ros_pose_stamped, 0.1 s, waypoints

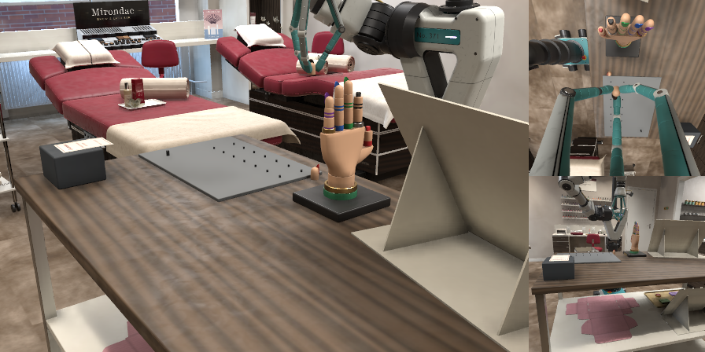R 399 -84 1117, 0 -2 -100, 85 -53 1, 11, tips 0 -14 198, 10 5 198, -9 5 198. Base. Camera 1196 757 1285, -59 -74 -33, -78 63 -2
pose: {position: {x: 0.3989, y: -0.0837, z: 1.1172}, orientation: {x: 0.874, y: 0.486, z: -0.006, w: 0.009}}
gripper: {position: 0.0107}
thumb: {thumb_x: 0.0000, thumb_y: -0.0138, thumb_z: 0.1979}
index: {index_x: 0.0100, index_y: 0.0052, index_z: 0.1979}
middle: {middle_x: -0.0088, middle_y: 0.0052, middle_z: 0.1979}
base: {forward: 0.0000, left: 0.0000, turn_left: 0.000}

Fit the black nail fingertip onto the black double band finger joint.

pose: {position: {x: 0.3971, y: -0.0468, z: 1.1373}, orientation: {x: 0.797, y: 0.603, z: -0.005, w: 0.009}}
gripper: {position: 0.0000}
thumb: {thumb_x: 0.0000, thumb_y: -0.0024, thumb_z: 0.1940}
index: {index_x: -0.0043, index_y: -0.0054, index_z: 0.1917}
middle: {middle_x: 0.0047, middle_y: -0.0029, middle_z: 0.1918}
base: {forward: -0.0004, left: -0.0004, turn_left: 0.000}
